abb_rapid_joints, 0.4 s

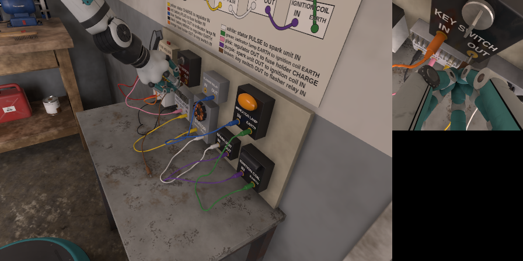R joints 19 32 115 -43 -17 152, 689 -160 204, 72 -4 -69, -40 -83 -38, 5, tips 0 -10 147, 8 -2 147, 5 9 148, -6 11 146, -10 -4 146. Torso joints 750. Base. Camera 216 -711 553, 59 55 -59, 71 -70 5
MoveAbsJ [18.7,31.7,115.5,-42.9,-16.8,152.2], vmax, fine, tool0;
g_MoveTo 5.2;
Set_thumb [0.0,-9.6,146.9];
Set_index [7.6,-1.7,146.7];
Set_middle [4.7,8.8,147.9];
Set_ring [-6.4,10.6,146.4];
Set_little [-9.9,-4.3,146.4];
Set_torso [749.6];
Set_base [0.0,0.0,0.0];

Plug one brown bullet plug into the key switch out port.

MoveAbsJ [18.6,31.7,115.1,-43.5,-16.6,152.9], vmax, fine, tool0;
g_MoveTo 0.0;
Set_thumb [0.0,0.7,141.8];
Set_index [-6.0,2.1,138.3];
Set_middle [-3.4,-4.4,138.3];
Set_ring [0.9,-0.9,139.1];
Set_little [2.0,0.1,139.4];
Set_base [-0.1,0.0,0.0];
